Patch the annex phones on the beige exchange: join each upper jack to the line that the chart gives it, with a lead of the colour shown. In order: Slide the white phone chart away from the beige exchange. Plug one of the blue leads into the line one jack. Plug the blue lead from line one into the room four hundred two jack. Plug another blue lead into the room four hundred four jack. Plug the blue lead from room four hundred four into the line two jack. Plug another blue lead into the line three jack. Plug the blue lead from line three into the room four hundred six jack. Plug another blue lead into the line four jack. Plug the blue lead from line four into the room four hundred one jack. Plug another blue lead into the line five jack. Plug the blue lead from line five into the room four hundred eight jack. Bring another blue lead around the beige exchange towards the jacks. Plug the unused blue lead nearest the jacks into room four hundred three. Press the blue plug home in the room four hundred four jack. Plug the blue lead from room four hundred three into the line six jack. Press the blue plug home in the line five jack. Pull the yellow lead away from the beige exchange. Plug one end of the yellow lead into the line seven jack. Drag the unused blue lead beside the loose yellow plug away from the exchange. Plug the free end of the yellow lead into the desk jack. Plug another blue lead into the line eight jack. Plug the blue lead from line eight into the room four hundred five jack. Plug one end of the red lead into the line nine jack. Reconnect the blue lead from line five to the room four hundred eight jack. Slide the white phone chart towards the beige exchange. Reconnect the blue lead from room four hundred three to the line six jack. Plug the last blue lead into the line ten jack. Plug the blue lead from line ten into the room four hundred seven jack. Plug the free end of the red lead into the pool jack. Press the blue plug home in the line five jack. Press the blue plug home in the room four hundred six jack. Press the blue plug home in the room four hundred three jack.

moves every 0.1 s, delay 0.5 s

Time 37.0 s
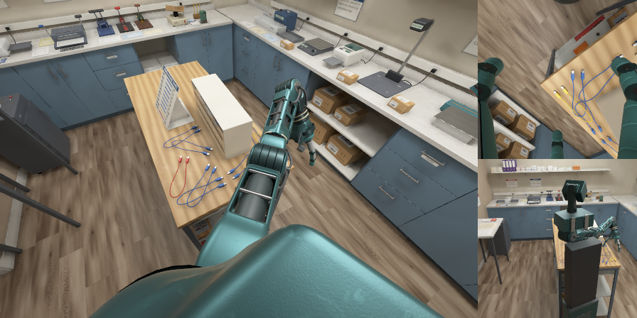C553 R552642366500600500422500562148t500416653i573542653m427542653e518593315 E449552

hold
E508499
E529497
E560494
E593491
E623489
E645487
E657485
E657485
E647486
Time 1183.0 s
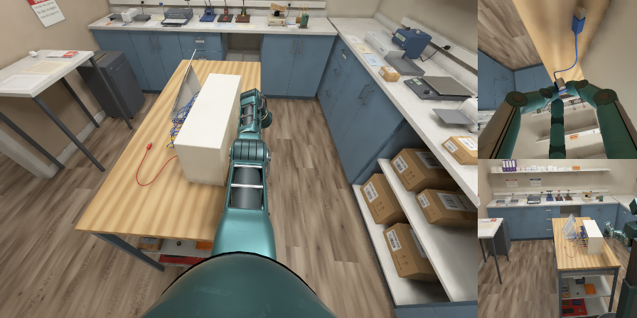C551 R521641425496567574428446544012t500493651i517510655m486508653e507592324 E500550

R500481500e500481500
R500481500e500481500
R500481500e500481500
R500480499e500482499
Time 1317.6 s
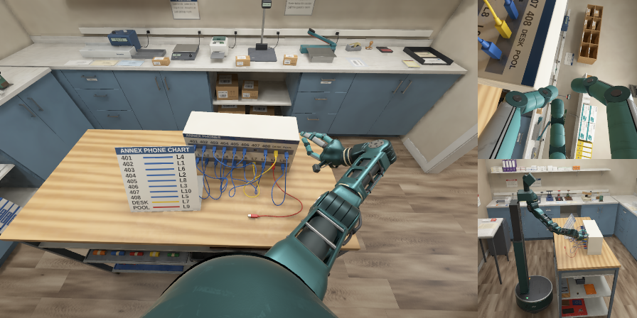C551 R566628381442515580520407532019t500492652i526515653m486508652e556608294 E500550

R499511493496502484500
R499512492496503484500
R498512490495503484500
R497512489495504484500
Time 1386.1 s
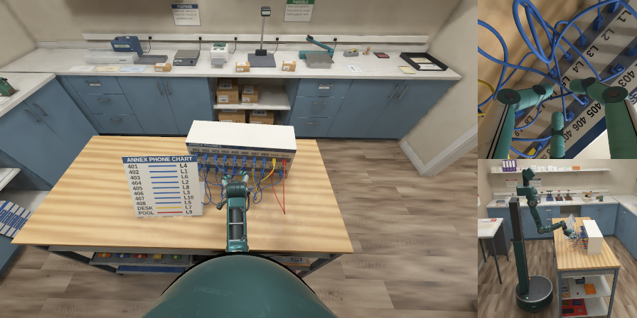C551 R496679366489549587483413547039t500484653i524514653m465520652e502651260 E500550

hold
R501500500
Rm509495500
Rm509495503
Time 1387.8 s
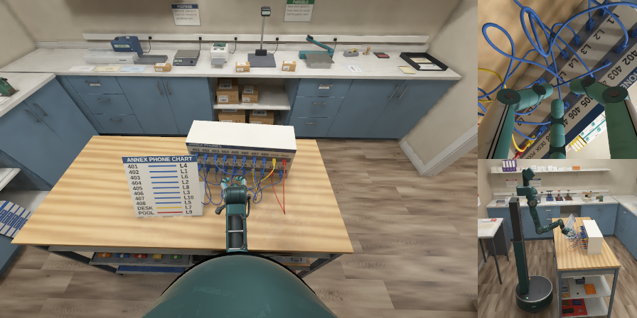C551 R496675360489549586483413547023t500484653i524514653m486508653e502652255 E500550

R512479514496494485500
R512478514495495485500
R512479515495495485500
R512483518494494486500
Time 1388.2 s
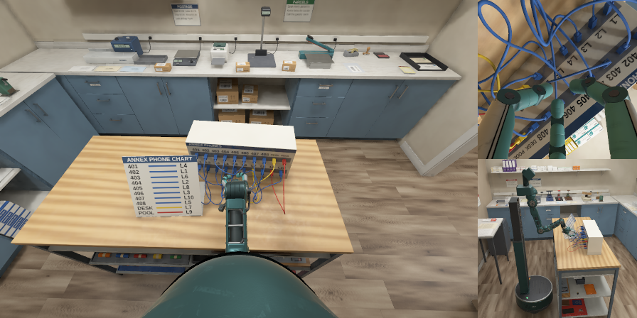C551 R497672363488551585471416546023t500484653i524514653m486508653e502651259 E500550

R512489522493493487500
R510497524494493488500
R507505523495493490500
R504509516497496494500
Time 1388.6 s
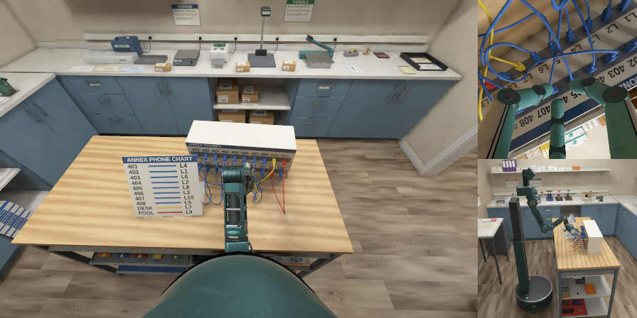C551 R502664369493558581450427547023t500484653i524514653m486508653e501648270 E500550

R501510508
hold
hold
R500500499
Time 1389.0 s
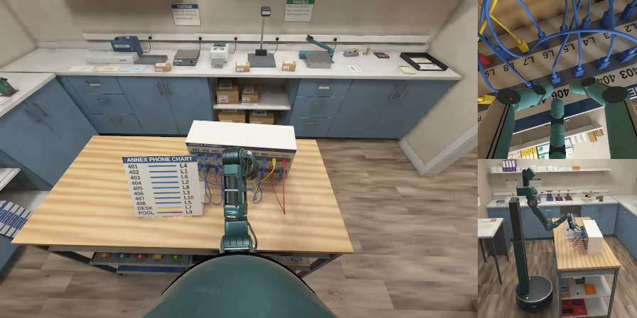C551 R507661378496566575433442547023t500484653i524514653m486508653e500642282 E500550

hold
hold
hold
R500505501
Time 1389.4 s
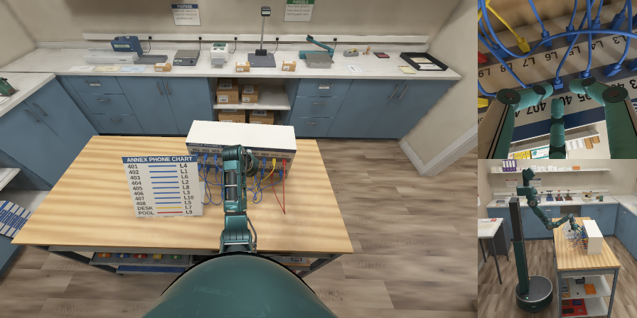C551 R507664381497567574430445546023t500484653i524514653m486508653e500641286 E500550

R499510503
R499512503500500499500
R499509503
R500506501
R500502501
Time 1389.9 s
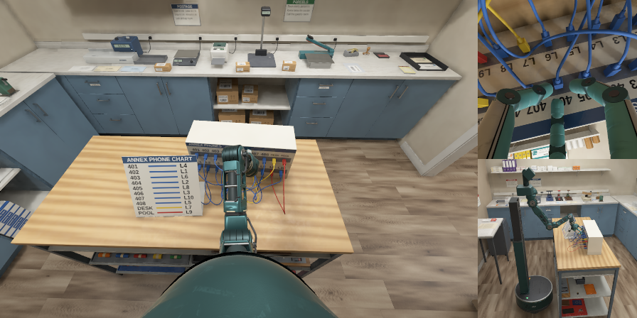C551 R507664381497567574430445546023t500484653i524514653m486508653e500641285 E500550

hold
hold
hold
hold
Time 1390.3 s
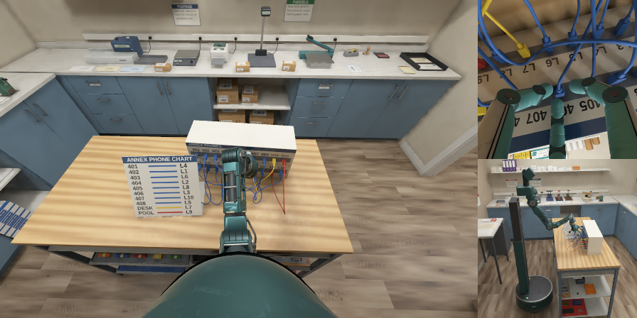C551 R507668382497567574430446546023t500484653i524514653m486508653e500641285 E500550

Rt500508500i491495502
Ri488493499
Ri487492497
Ri485491494
Rt500502499i485492494
Rt500503498i485491492
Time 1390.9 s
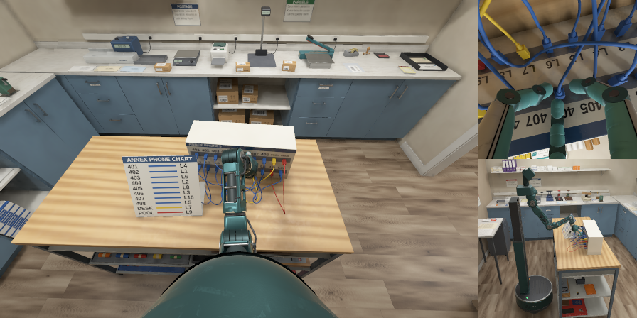C551 R507669382497567574430446546023t500484653i523514653m486508653e500641285 E500550

Rt500505497i484491490
Rt500507496
Rt500509495
Rt500511494m501499499
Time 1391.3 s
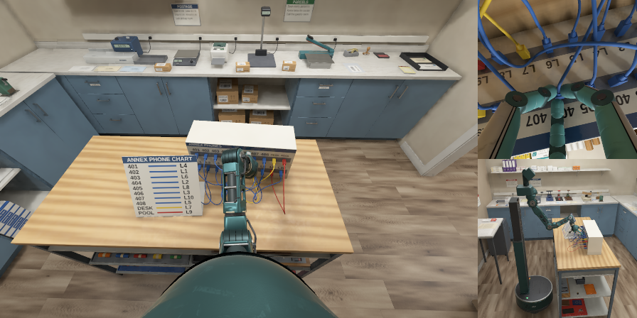C551 R507669382497567574430446546009t500490653i511506652m486508653e500641285 E500550

Rt500512494
hold
hold
R501499502
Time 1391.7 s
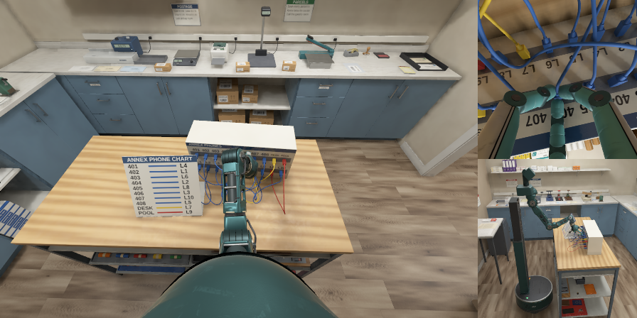C551 R507669382497567574430446546008t500490653i509505652m486508653e500641285 E500550

R501498503
R502498505
R502498506t500502499
R502498507t500503500m500500501
R502499508t500505499
R502499509501500500500t500509497
Rt500512495m500500499
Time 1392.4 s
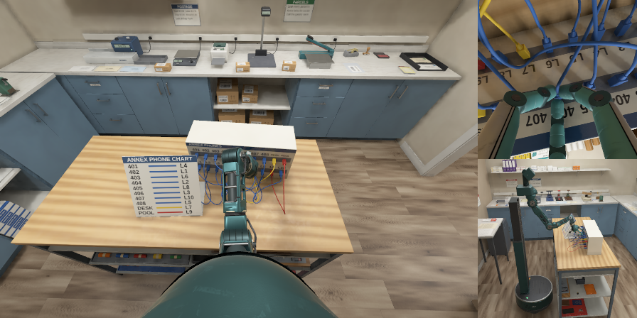C551 R507668383497567574430446546008t500490653i509505651m486508652e500641286 E500550

Rt500515493
hold
hold
R502499509
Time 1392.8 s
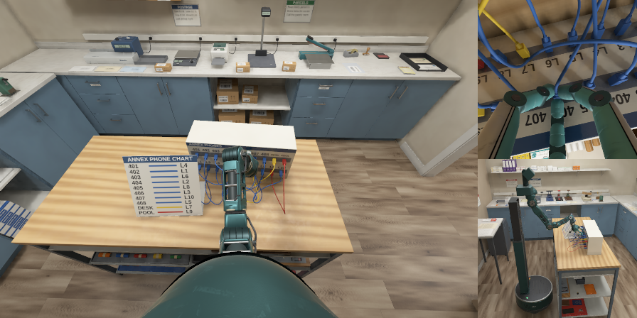C551 R507668384497568574430446546009t500488654i508505651m486508653e500640287 E500550

R501499509
hold
hold
hold
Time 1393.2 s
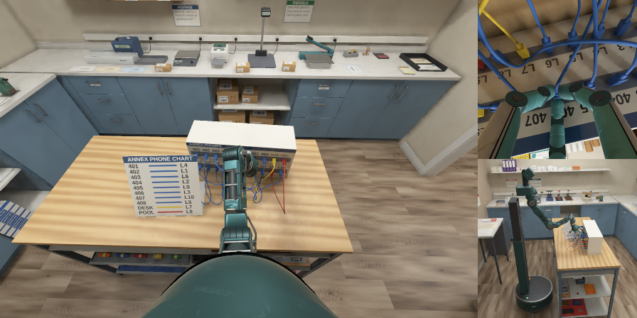C551 R507668384496568573430446546008t500489654i509505651m486508652e500640288 E500550

hold
R501500509
hold
hold
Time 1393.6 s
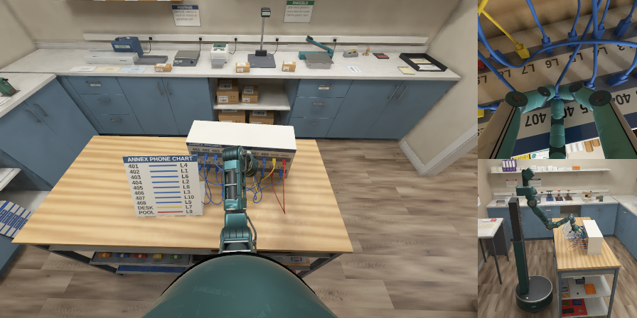C551 R507668384497568573430446546008t500489654i509505651m486508652e500640288 E500550

R501499506t500504497m501499501
R501499503t500506495
R501499501t500508494m502499501
R501499499t500511493
Rt500515492m503498499
Rt500517492m504498497
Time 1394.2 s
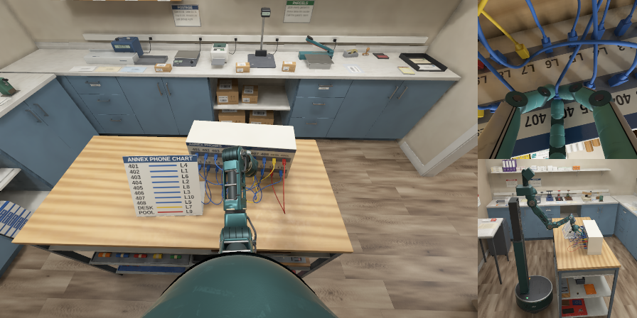C551 R507669385497568574430446546008t500490654i509505651m486508652e500640288 E500550

hold
hold
Rt500490499i508505499m501500499
Rt500489497
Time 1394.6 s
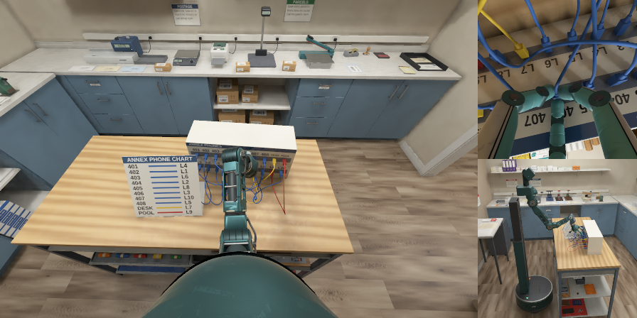C551 R507668383497567574430446546009t500488653i508505651m485508654e500641285 E500550

Rt500489497i509505499
R500500499t500496500i509505499
Rt500503502i510506502m499500501
Ri507504503
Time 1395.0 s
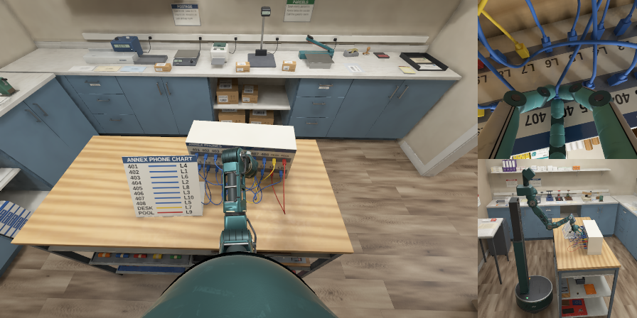C551 R507668383497567574430446546008t500489653i509505651m486508652e500641285 E500550

Rt500504501i503502502
Ri500500501
hold
hold
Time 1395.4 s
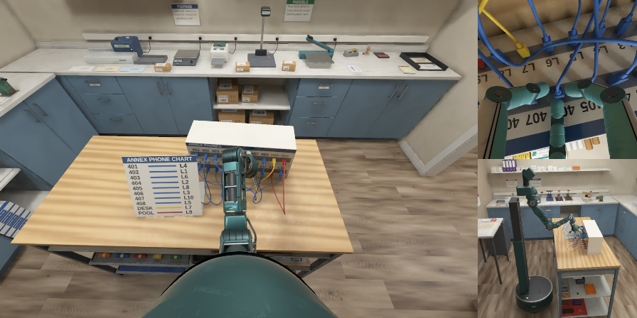C551 R507668383497567574430446546023t500479651i519511649m487508652e500641285 E500550

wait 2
R499496499
R499491498
R499485497
R499481495
R496480495
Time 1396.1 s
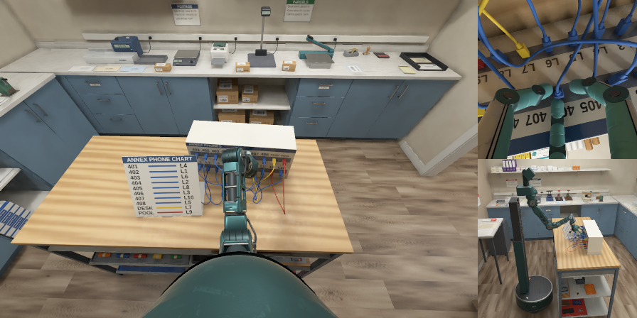C551 R507668383497567574430446546024t500484652i524514652m486508653e500641285 E500550

R493483496500499500500
R487487496500497500500
R483491495500496500500
R482492493500495500500
